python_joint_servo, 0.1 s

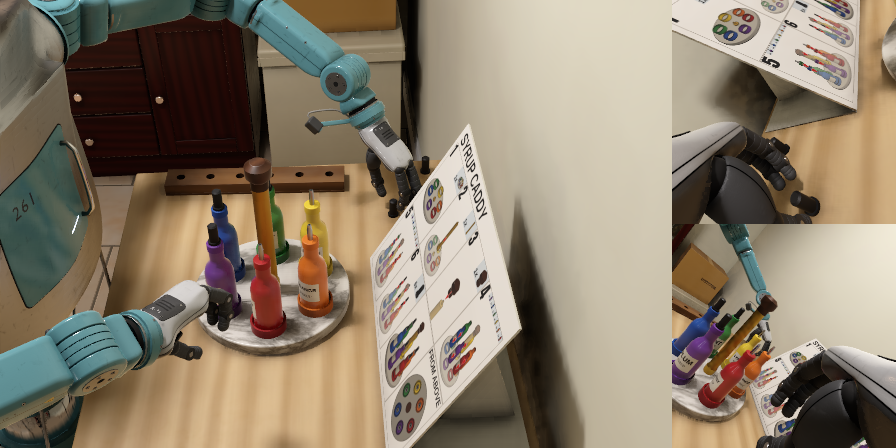R joints 79 72 -85 124 106 -26 -31, 422 -148 193, 15 38 -91, 38 83 41, 30, tips 15 24 124, 24 69 125, 6 69 125. L joints 84 60 -104 79 99 -26 -19, 568 364 41, 6 2 -100, -86 51 -4, 35, tips 15 -22 124, 24 -72 125, 7 -72 125. Torso joints 321. Base. Camera 789 -874 1026, -20 74 -64, 97 23 -4
right.servo_j([1.379, 1.252, -1.483, 2.172, 1.856, -0.450, -0.540])
right.gripper.move(0.030)
right.move_thumb(0.015, 0.024, 0.124)
right.move_index(0.024, 0.069, 0.125)
right.move_middle(0.006, 0.069, 0.125)
left.servo_j([1.460, 1.048, -1.810, 1.382, 1.725, -0.447, -0.337])
left.gripper.move(0.035)
left.move_thumb(0.015, -0.022, 0.124)
left.move_index(0.024, -0.072, 0.125)
left.move_middle(0.007, -0.072, 0.125)
torso.move(0.321)
base.move(0.000, 0.000, 0.000)

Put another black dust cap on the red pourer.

left.servo_j([1.433, 1.030, -1.804, 1.353, 1.732, -0.427, -0.348])
left.gripper.move(0.029)
left.move_thumb(0.015, -0.027, 0.123)
left.move_index(0.024, -0.068, 0.124)
left.move_middle(0.007, -0.069, 0.124)
